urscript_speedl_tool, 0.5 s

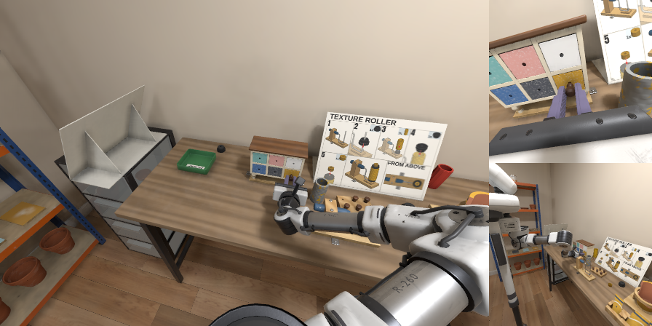R 181 537 529, 24 21 95, 97 0 -25, 18. Base. Camera 615, 0 65 76, 100 0 0

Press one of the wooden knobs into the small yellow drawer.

speedl(in_tool([0.002, 0.002, 0.012, 0.00, 0.00, 0.00]), a=5)
rq_move(255)
set_base([0.000, 0.000, 0.000])
